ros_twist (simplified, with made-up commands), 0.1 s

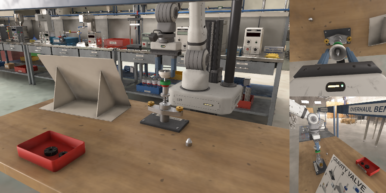R 458 15 217, 0 0 -100, 1 -100 0, 53. Base. Camera 1275 421 420, -81 -50 -31, -52 85 -1

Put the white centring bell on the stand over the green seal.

twist: {linear: {x: 0.001, y: 0.003, z: -0.016}, angular: {x: 0.00, y: 0.00, z: 0.00}}
gripper: {position: 0.050}
cmd_vel: {linear: {x: 0.000, y: 0.000}, angular: {z: 0.00}}
